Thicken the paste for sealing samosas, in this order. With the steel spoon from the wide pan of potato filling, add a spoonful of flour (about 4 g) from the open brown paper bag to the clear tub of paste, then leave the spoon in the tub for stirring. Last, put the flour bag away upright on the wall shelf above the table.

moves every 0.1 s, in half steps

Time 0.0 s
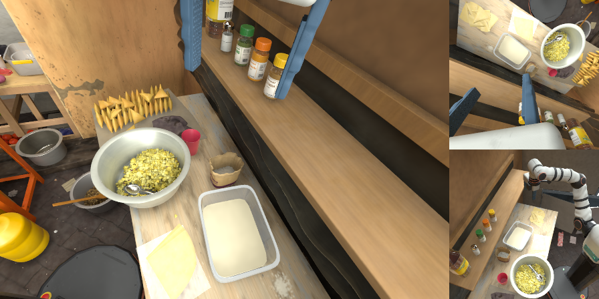C549 R497533309500600500406500535096e453503264

R497502500
R500506506503502500500
R505512515507508498460
R512524535515516495460
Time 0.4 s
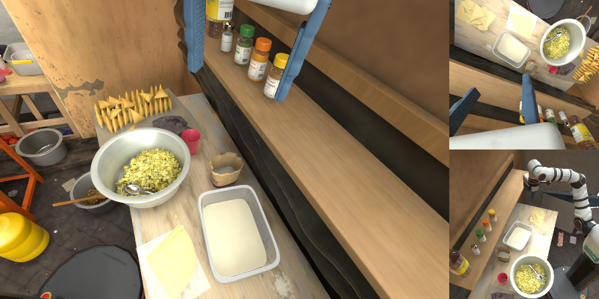C549 R498534312501600504408499539096e453503264

R518536554527524495460
R519542574537532498500
R518542590545538501460
R509536600551538506460
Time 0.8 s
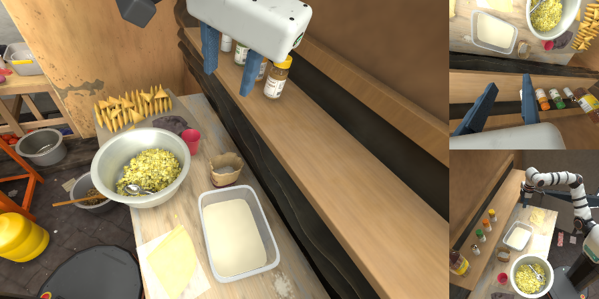C549 R503543329505595531420485558047e458508260

R496528602553536513500
R482516603555534520500
R472504602556532524500
R465492592554526527500
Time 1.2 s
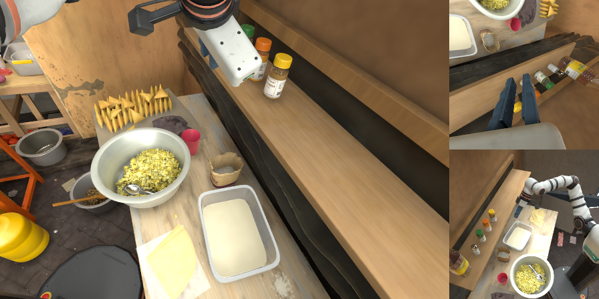C549 R499546351503576564441449563017e464515256

R460484580548518530500
R465482560538512527500
R475486537526508519500
R484492518515504511500
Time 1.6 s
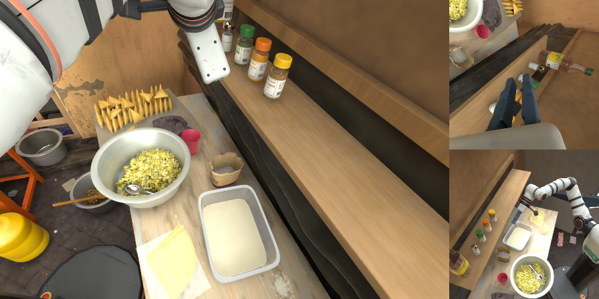C549 R492543361498559581457427553017e468521255

R492498506507500504500
hold
hold
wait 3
R496502502
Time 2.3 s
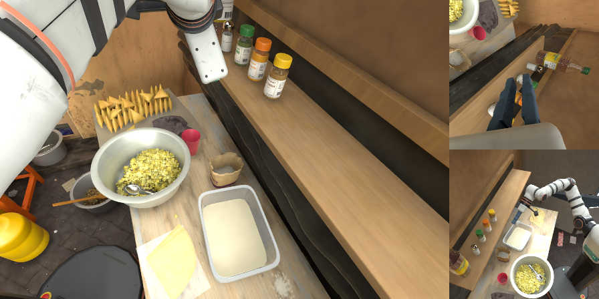C549 R492543362497557582458425551017e469523254

hold
R496502502
hold
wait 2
R493510507502500504500
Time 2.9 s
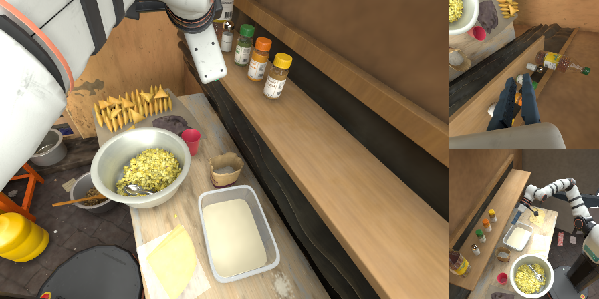C549 R492543362497557582458425551017e469523254

R482530519504498517500
R469558534507496531500
R455580546511496545500
R443598551513500560500e541562524
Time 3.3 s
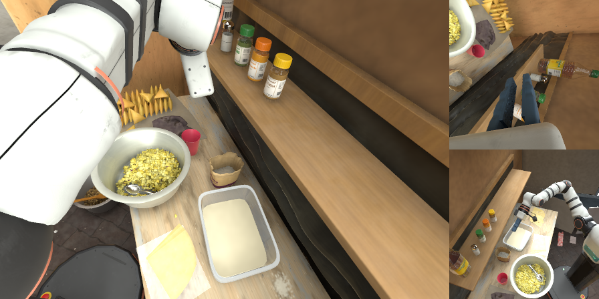C549 R485554369483551584474415546017e474530257

R434610548512506576500e537576525
R430616539511512586500
R432620527509520594500
R438622514505530599500
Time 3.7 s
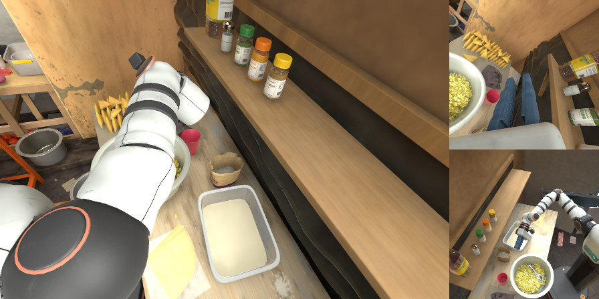C549 R471579377466526590535414538017e481551261

R448620498500538600500
R458620484493544599500
R469616469489546593500
R475610459485546581500
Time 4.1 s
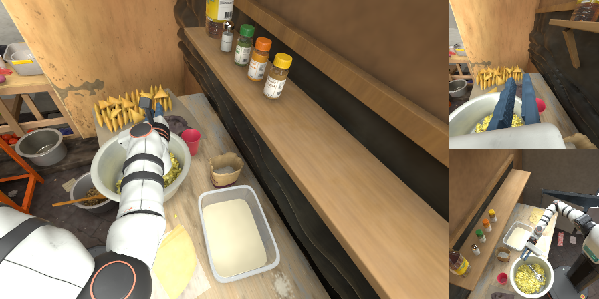C549 R463605374485509598592465517017e477577257

R478598453483544572500
R481584456484538559500
R486566462486528542500
R489546474489518527500
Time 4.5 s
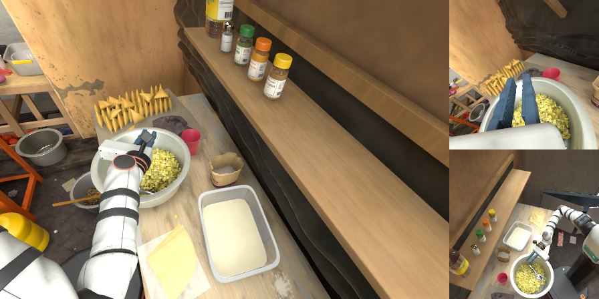C549 R459623364508518598599510490017e468589249

R492524488495510514500
R497508497
hold
hold
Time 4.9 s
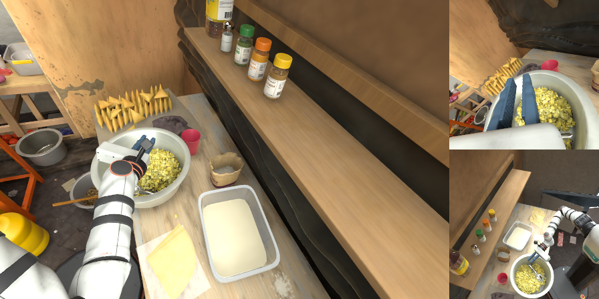C549 R458626363511521597598516485017e466591247

R514500502500508500500
R536500505500522500500
R567504504501542501500
R592508500500562506500
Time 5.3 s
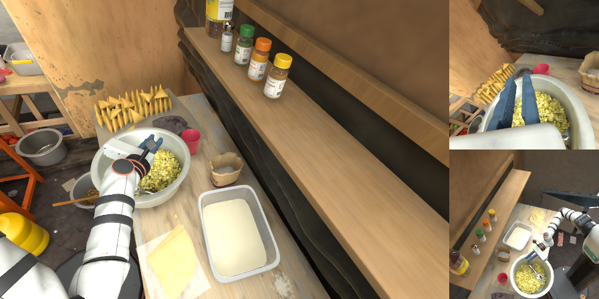C549 R467626363527521594593517469017e463595248

R600520485498574511500
R589532470494580519500
R563548457489582527500
R530560455483576536500
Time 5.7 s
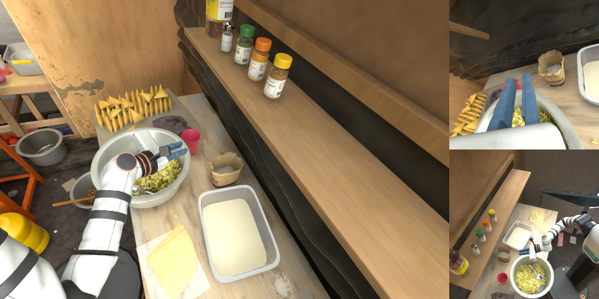C549 R486632358571532563558525422017e450611256

R490566458479568543500
R453570463477562549500
R417564473474552555500
R390554484473542559500
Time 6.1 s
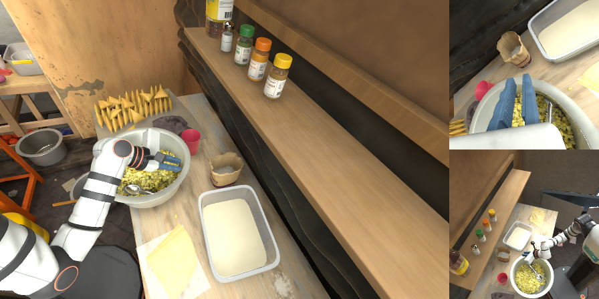C549 R478646350572566520508521402017e432622272

R381536494476532556500
R387520502480522549500
R415510504486512536500
R446504502490506523500
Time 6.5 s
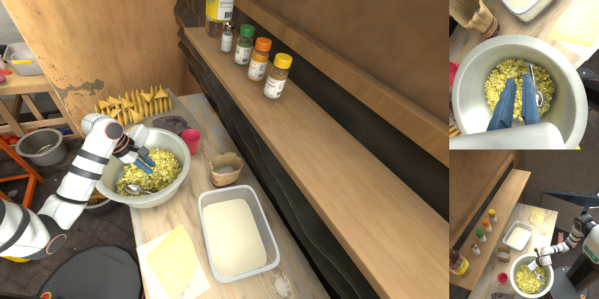C549 R456651349546589497486504401017e419623287

R476502500495504512500
R492504500
hold
hold
hold
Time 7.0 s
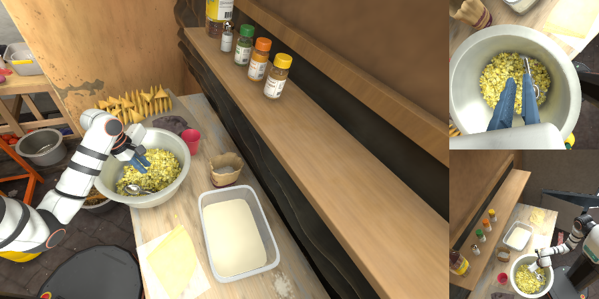C549 R452651349542591494484501401017e418623289

hold
R500504500
R501504499
hold
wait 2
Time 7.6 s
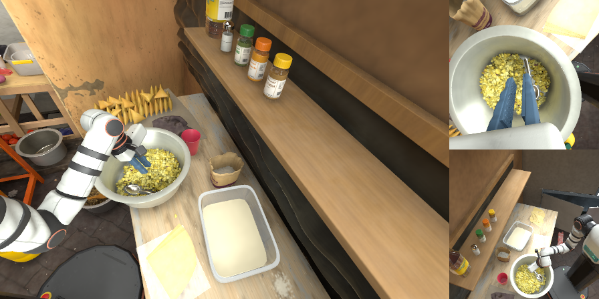C549 R453651349542591494484501401017e419623288

R499508501
R499520501e501512499
R500536500e501530499
R500546500e501542499
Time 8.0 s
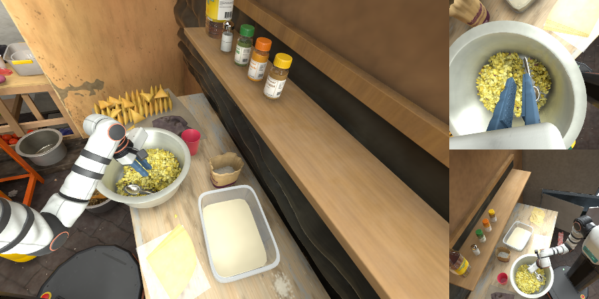C549 R453656349542591494484501401017e419626288

R500546500e501544499
R497540500e500542500
R497524500e500526500
hold
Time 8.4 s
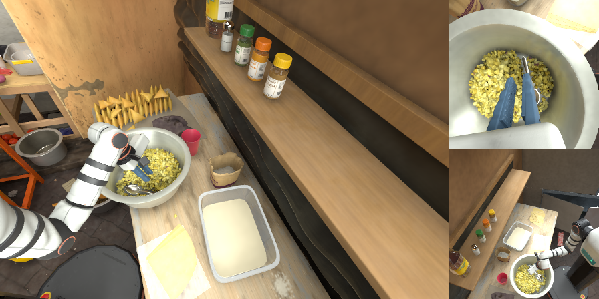C549 R453663349542591494484501401017e419634288

hold
hold
hold
R499514501
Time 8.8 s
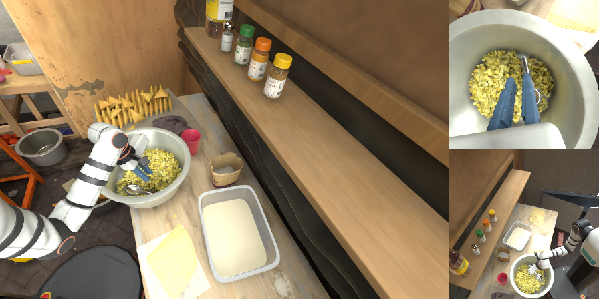C549 R453663349542591494484501401017e419634288

R496526502
R492544503
R489560503499500501500
R483574501
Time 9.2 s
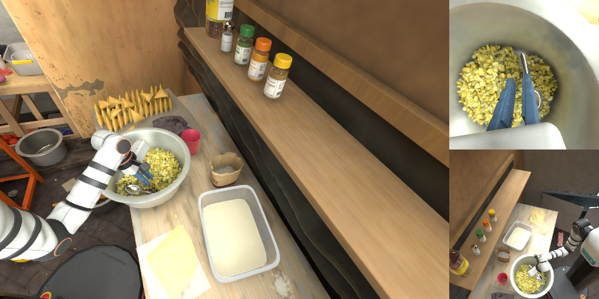C549 R451672350541591494484500401017e417634287

R479580500
R480572498501500501500
R486562498
R491550498501500501500
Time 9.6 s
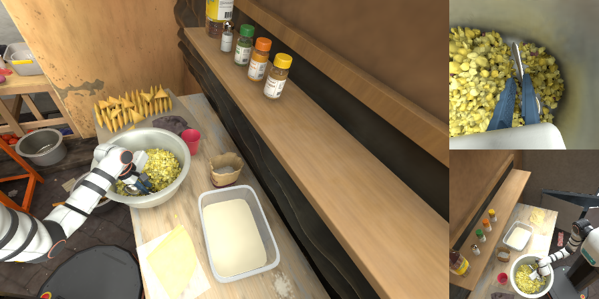C549 R448688349541591493484500401017e414634286

R496538499
R499526499
R500518500500500500483
R500512500
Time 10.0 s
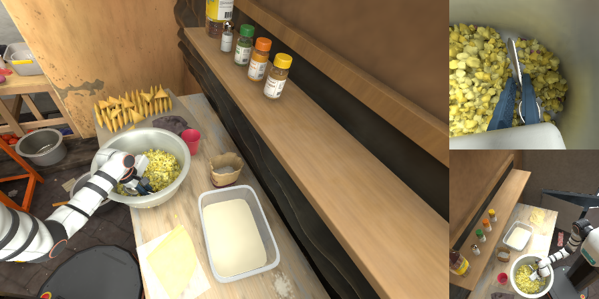C549 R448693349540591493484500401017e415634286

R500508500
hold
hold
hold
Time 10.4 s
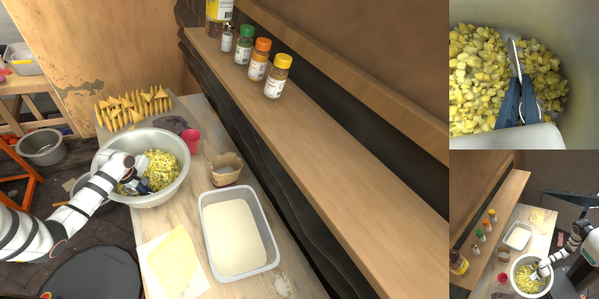C549 R448693349540591493484500401007e415634286

hold
hold
hold
hold
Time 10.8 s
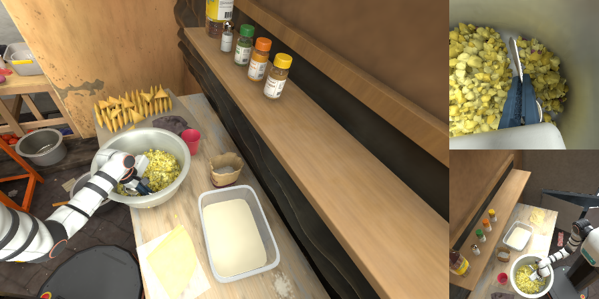C549 R448693349540591493484500401006e415634286

hold
hold
hold
hold
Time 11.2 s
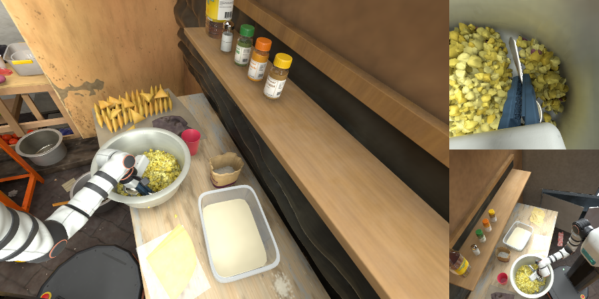C549 R448693349540591493484500401006e415634286

hold
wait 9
R499498499
R499490501
R502474507
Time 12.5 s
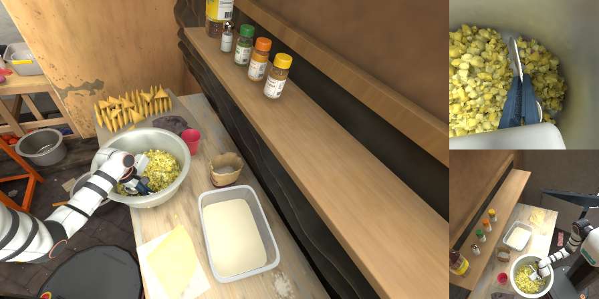C549 R448691349540591493484500401006e415634286

R505458513503504500500
R511444529504508501500
R519434544506514500500
R527426562508520500500
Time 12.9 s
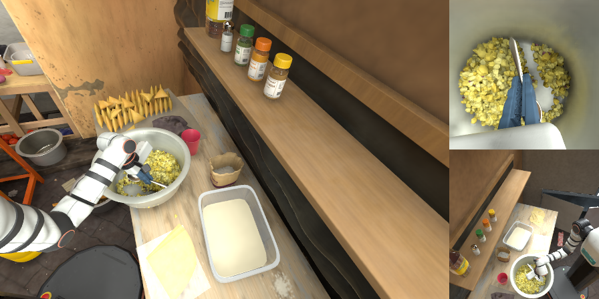C549 R451677357540592494476504403006e417633292

R532420572510524501500
R537416572508526500500
R543418566508528497500
R551430554507530495500
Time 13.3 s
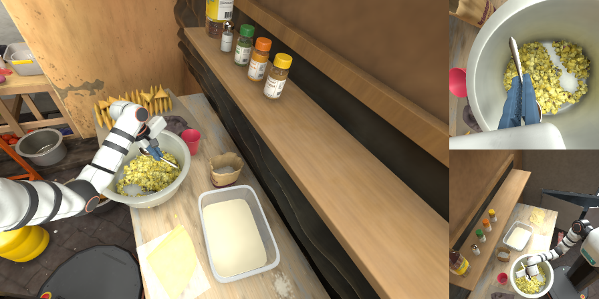C549 R458661371539592492459509409006e427626309

R557446541504532496500
R563468525500532494500
R563488514498532496500
R557500506500532497500
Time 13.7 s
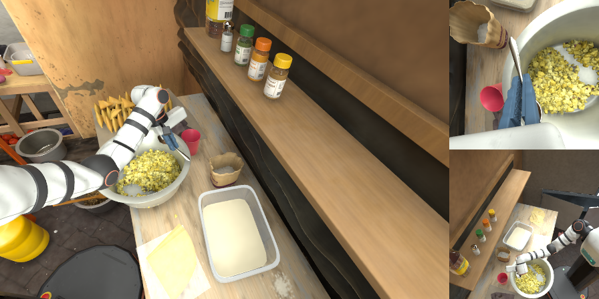C549 R474653377538591481435511425006e438614321

R550504502500532497500
R543504501500532497500
R535504500501532499500
R525508499504528498500
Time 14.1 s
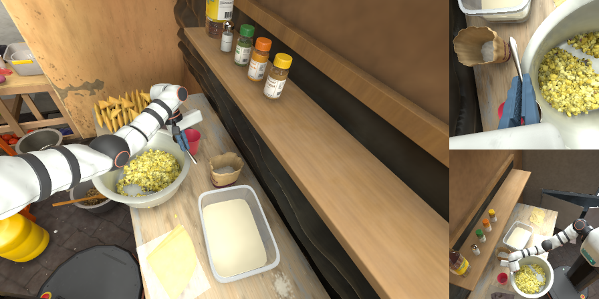C549 R483653377532590472419511443006e445602327

R517512496504520498500
R510518498503512500500
R503522500501506501500
R500522500
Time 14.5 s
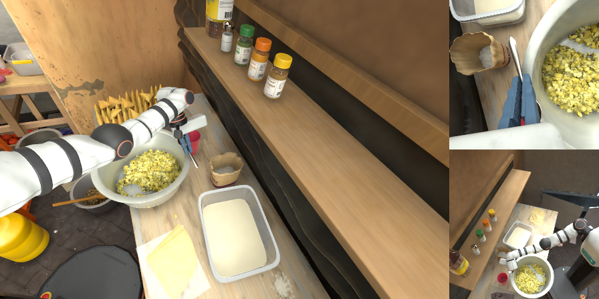C549 R485657377530591470414512450006e448595330

R497518500
R497512500501500499500
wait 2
R499504499
R499504499500500500515
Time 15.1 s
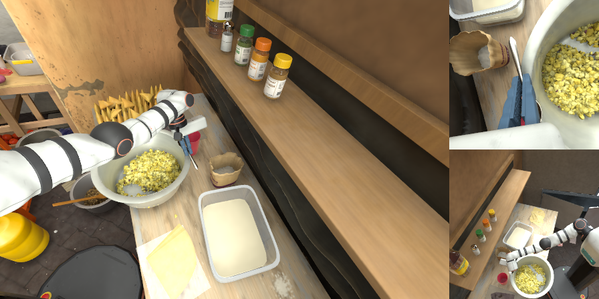C549 R485659377530591470414512450006e448594330

R499504499500502500512
hold
hold
hold
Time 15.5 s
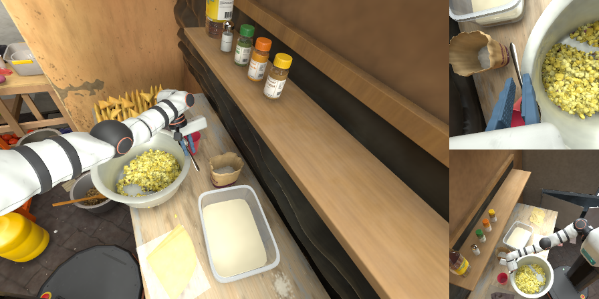C549 R485659377530591470414512451018e448593331

R497502500
R499498501501498499500
R501490501503498494500
R503484500504500490500
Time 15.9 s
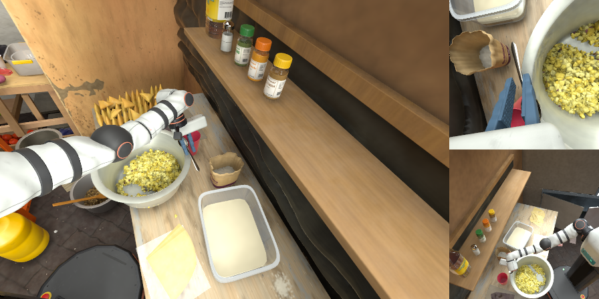C549 R485658377531591471414513451018e448597329

R506480500506500487500
R513478495505498483520
R529478483497496476500
R548480468489492471500
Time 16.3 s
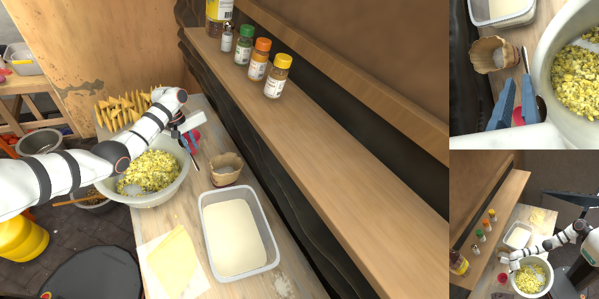C549 R489652376544586475418527450018e446605325

R574482448473488464500
R595480432458484459500
R601472422446480459500
R601464416436480458500
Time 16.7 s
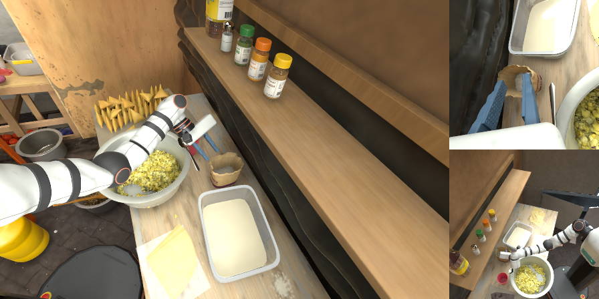C549 R508647363569561461434531432038e447610320

R594452415424480458500
R585440418416482459500
R570432426409484460500
R556426435403488463500
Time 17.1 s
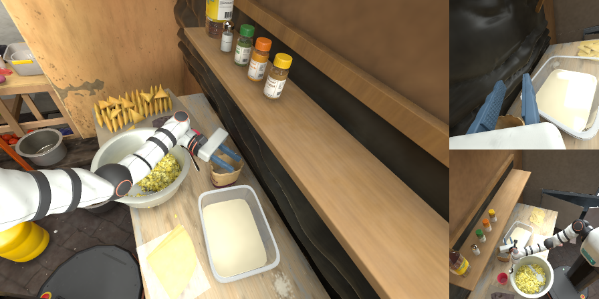C549 R527635345586508450450501414038e448614314

R542422451402494465500
R528422466401498466500
R513426482401502466500
R501432499401508466500
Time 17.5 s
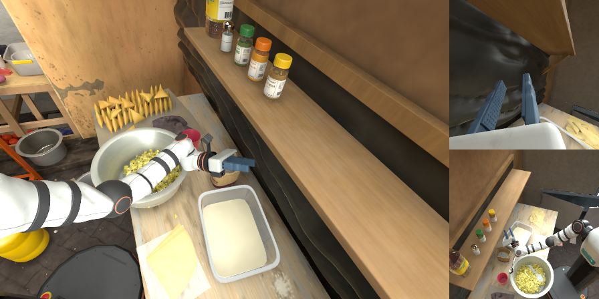C549 R535618337582453466445454430038e449619306

R491442513401512464500
R483452525403514461500
R473464535405516459500
R467476543407518456500
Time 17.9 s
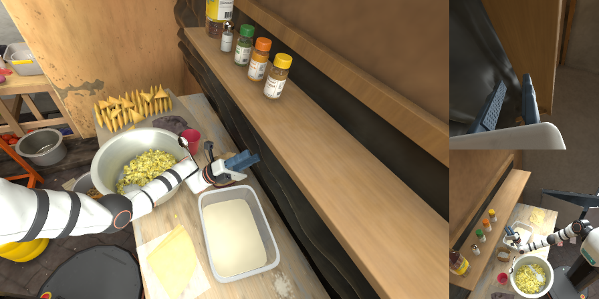C549 R532607342561421506423439479038e451622298

R460492550410518450500
R457508553411520446500
R453524555414520443500
R451540553418518439500
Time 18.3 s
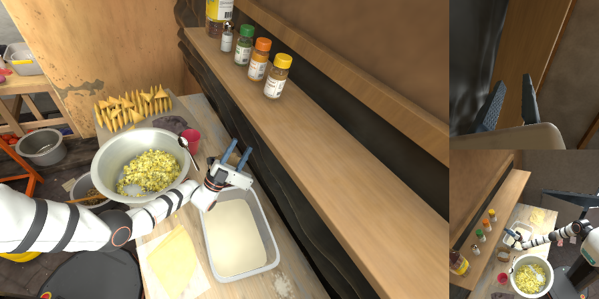C549 R522607353533421553406476522038e453623289

R451554548422516434500
R454566542423512430500
R453578533427508425500
R457588523431506421500
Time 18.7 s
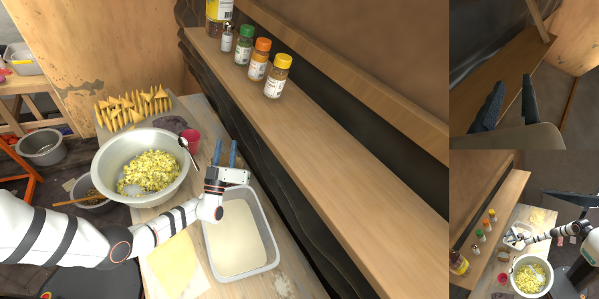C549 R512621362505452588413541527038e456622281

R461600513434500418500
R463608502437494418500
R465616487440490418500
R468620476442484418500
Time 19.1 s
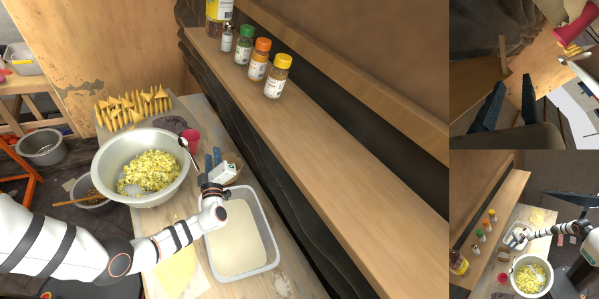C549 R504643363487500599456590494038e459620274

R473612470450480427500
R477600468458480440500
R485574475470484459500
R491544483482490475500
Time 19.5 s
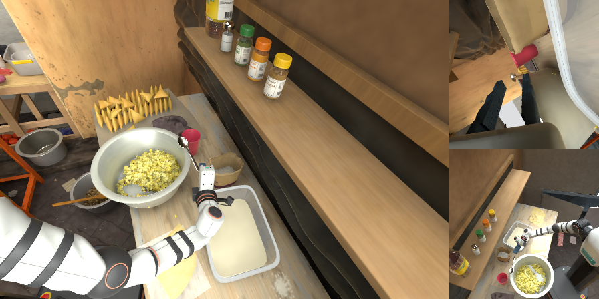C549 R499663358483535592500594465038e459619270

R495520490491494489500
R497508497
R500504500500500500500
R499502501
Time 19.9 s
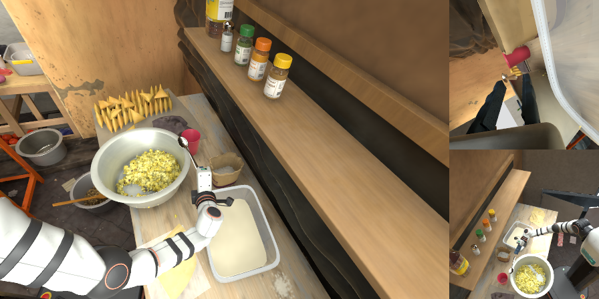C549 R499667356482541589508591460038e459619270

hold
hold
R499502504
R499504510500498500500
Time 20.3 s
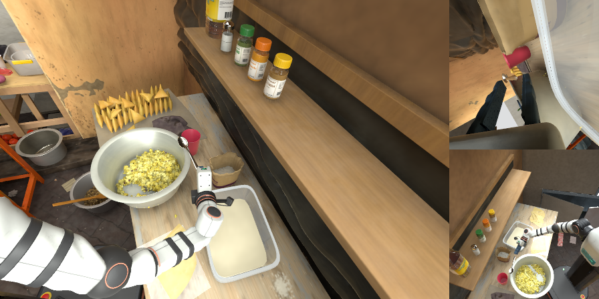C549 R499667357482541590508591460038e459619271

R498508520500496500500
R494512527500496500500
R489512533499494499500
R483508536500494500500
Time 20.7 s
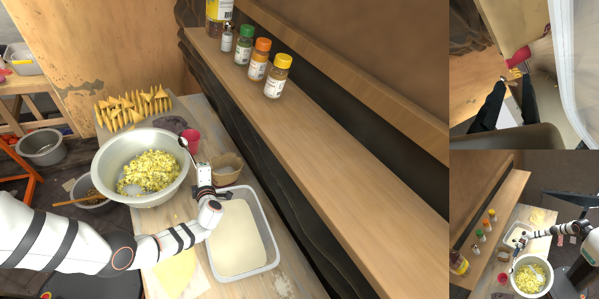C549 R498669362479541589510591460038e459620279

R484504532
R487498523500498500462
R491490516
R493482510
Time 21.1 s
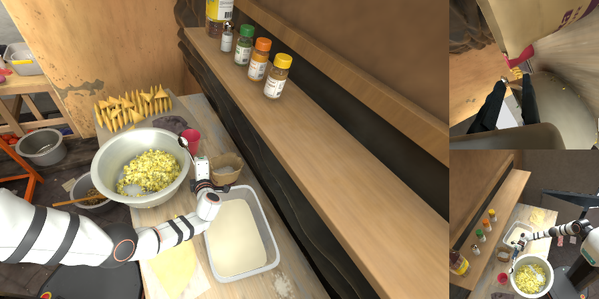C549 R495667368477540589510591461038e459620283

R496474504
R497468503
R499462501
R500456503500500500500
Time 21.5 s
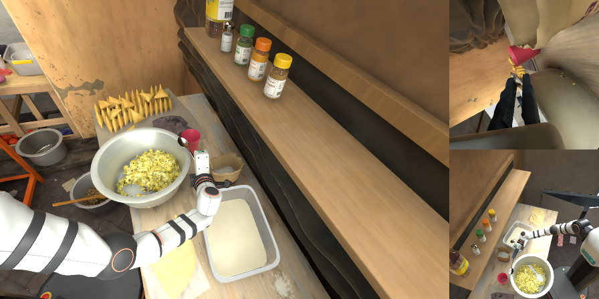C549 R495659368477540589510592461014e460619278

R499448501
R499448501
R497450500
R496456499
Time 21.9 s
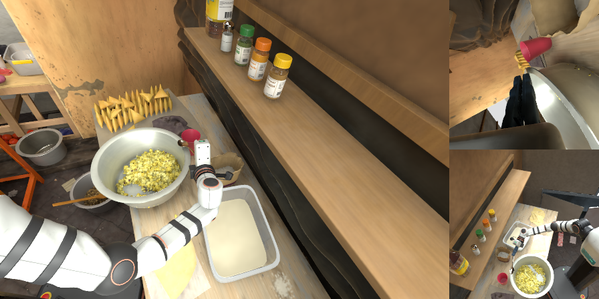C549 R495648369477539589509592462003e463616272

R494468500
R497482500
R497490500
hold
